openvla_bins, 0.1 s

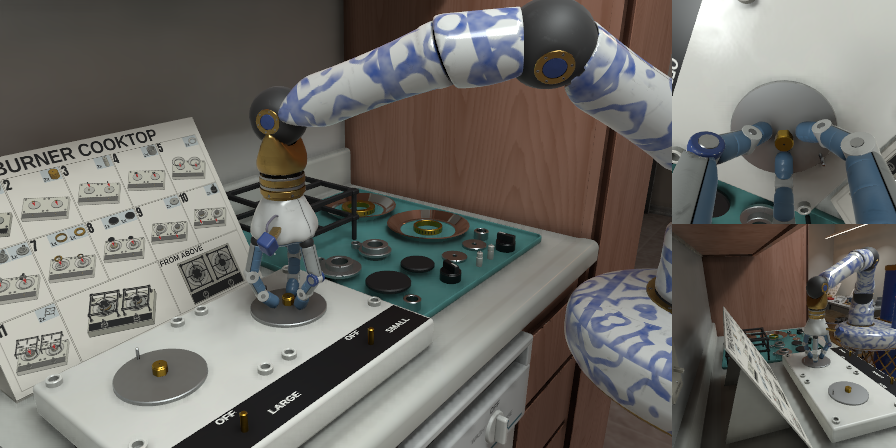R -67 99 869, 2 93 36, -78 -21 59, 26, tips 0 -21 147, 19 11 146, -18 10 147. Base. Camera 472, -2 -93 -36

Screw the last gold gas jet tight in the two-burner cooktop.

128 128 128 127 91 114 47 128 128 128 128 128 128 128 128 128 128 128 128
